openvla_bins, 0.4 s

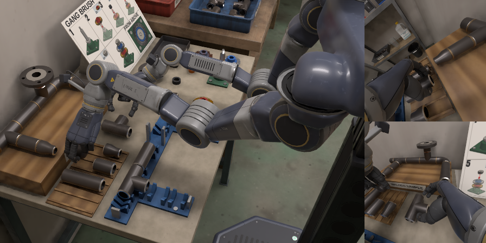R -194 -37 1215, -26 97 3, -94 -26 24, 54, tips 15 12 125, 24 81 125, 6 81 126, -10 40 67, -21 39 59. L -293 82 1084, -15 68 72, 33 -65 68, 32, tips 15 -24 124, 24 -71 125, 7 -71 125, -10 -43 56, -22 -42 51. Base. Camera 880, 2 -72 -69

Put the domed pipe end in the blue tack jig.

128 128 128 128 128 128 144 128 128 128 128 128 128 128 128 128 128 128 128 128 128 128 140 128 106 127 150 149 45 128 128 128 128 128 128 128 128 128 128 128 128 128 128 128 128 128 128
